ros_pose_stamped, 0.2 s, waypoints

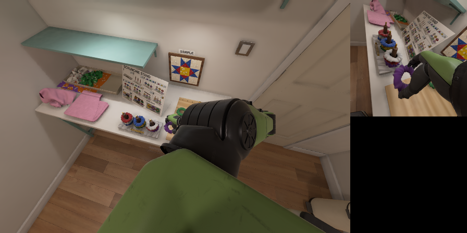R 281 -319 906, 8 17 -98, 89 -45 0, 79, tips 15 -1 125, 23 94 126, 6 94 126, -10 42 56. Base. Head -58 60. Camera 85 -57 1611, 26 -42 -87, -85 -53 0
pose: {position: {x: 0.2809, y: -0.3195, z: 0.9063}, orientation: {x: -0.849, y: -0.521, z: -0.079, w: 0.051}}
gripper: {position: 0.0795}
thumb: {thumb_x: 0.0152, thumb_y: -0.0008, thumb_z: 0.1250}
index: {index_x: 0.0233, index_y: 0.0939, index_z: 0.1256}
middle: {middle_x: 0.0063, middle_y: 0.0935, middle_z: 0.1256}
ring: {ring_x: -0.0098, ring_y: 0.0423, ring_z: 0.0564}
base: {forward: 0.0000, left: 0.0000, turn_left: 0.000}
head: {pan: -1.012, tilt: 1.049}

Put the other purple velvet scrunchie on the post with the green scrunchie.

pose: {position: {x: 0.3208, y: -0.3084, z: 0.9303}, orientation: {x: -0.866, y: -0.488, z: -0.103, w: 0.039}}
gripper: {position: 0.0645}
thumb: {thumb_x: 0.0158, thumb_y: 0.0085, thumb_z: 0.1260}
index: {index_x: 0.0237, index_y: 0.0899, index_z: 0.1266}
middle: {middle_x: 0.0063, middle_y: 0.0885, middle_z: 0.1255}
ring: {ring_x: -0.0097, ring_y: 0.0415, ring_z: 0.0569}
base: {forward: 0.0000, left: -0.0001, turn_left: 0.000}
